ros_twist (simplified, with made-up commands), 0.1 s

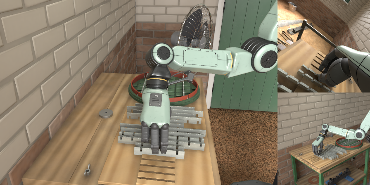R 620 152 46, 0 0 -100, 32 95 0, 9, tips 20 42 149, 31 70 150, 8 70 149, -14 48 80. Base. Camera 776 733 514, -14 -88 -44, -99 16 -1

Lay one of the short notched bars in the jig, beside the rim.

twist: {linear: {x: 0.002, y: 0.005, z: -0.015}, angular: {x: 0.00, y: 0.00, z: 0.04}}
gripper: {position: 0.009}
thumb: {thumb_x: 0.000, thumb_y: 0.000, thumb_z: 0.000}
index: {index_x: 0.000, index_y: 0.000, index_z: 0.000}
middle: {middle_x: 0.000, middle_y: 0.000, middle_z: 0.000}
ring: {ring_x: 0.000, ring_y: 0.000, ring_z: 0.000}
cmd_vel: {linear: {x: 0.000, y: 0.000}, angular: {z: 0.00}}
